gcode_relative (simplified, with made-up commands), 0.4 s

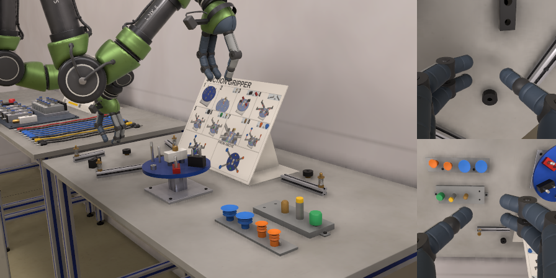R 427 -340 348, 0 0 -100, -26 96 0, 30, tips 0 -24 146, 12 23 147, -12 23 147. L 316 295 83, -1 -1 -100, -54 84 -1, 29, tips 0 23 145, 12 -23 147, -12 -23 147. Base. Camera -71 -1367 490, 40 88 -25, 91 -42 -5

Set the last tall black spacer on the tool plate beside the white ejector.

T1 G91 G1 X-1.7 Y-5.9 Z-1.1 A0.3 B-0.1 C0.0 S29.9
T2 G91 G1 X-1.3 Y-4.7 Z1.9 A0.3 B-0.1 C0.0 S29.3
M100 (base) -11.2 -59.6 8.7
